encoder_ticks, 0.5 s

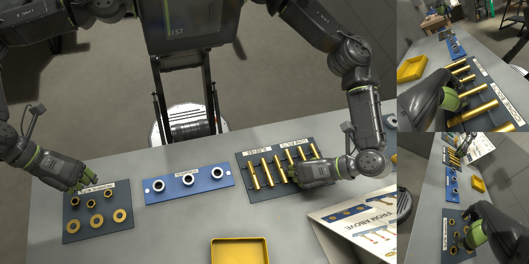R joints 48 83 -51 100 113 -63 -52, 417 -376 123, 0 0 -100, 50 87 0, 34, tips 15 13 124, 15 80 126, 6 43 74, -10 40 66, -21 39 60. L joints 70 37 -80 52 120 -88 -73, 494 234 33, -34 0 -94, 0 100 0, 3, tips 15 -33 124, 16 -59 126, 7 -44 70, -10 -40 62, -21 -39 56. Torso joints 440. Base. Camera 693 -129 786, -46 12 -88, 23 97 1
2594,2994,1466,3187,3339,1334,1455,34,15,13,124,15,80,126,6,43,74,-10,40,66,-21,39,60,2850,2469,1135,2645,3408,1050,1214,3,15,-33,124,16,-59,126,7,-44,70,-10,-40,62,-21,-39,56,440,0,0,2048

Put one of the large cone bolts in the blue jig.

2594,2995,1466,3188,3339,1334,1455,34,15,13,124,15,81,125,6,43,74,-10,40,66,-21,39,60,2882,2530,1162,2778,3393,1073,1277,0,16,-45,121,18,-48,121,7,-44,65,-10,-41,58,-21,-40,52,440,0,0,2048
